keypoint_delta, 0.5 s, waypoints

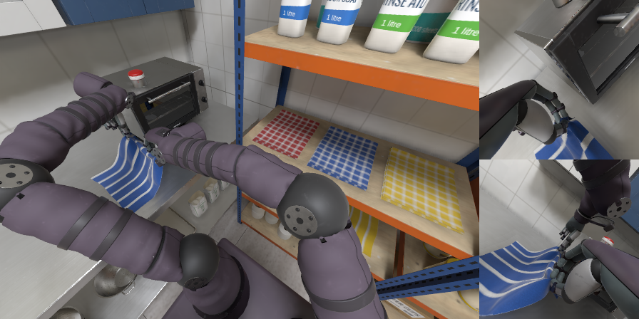R -316 472 465, -38 90 23, -77 -44 47, 0, tips 16 37 138, 23 50 140, 6 48 139, -10 37 58, -23 35 52. L -481 472 580, 8 99 -10, 66 -13 -74, 0, tips 16 -37 138, 23 -50 140, 6 -49 139, -10 -37 57, -23 -36 52. Camera 1001, 0 74 68, 100 0 0

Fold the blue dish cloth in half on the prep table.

R533399506471483517473477515t500509497i499495498m500497499r500500500l500500500 L513390518508498491509500492t501491497i499505498m500503498r500501500l500500500
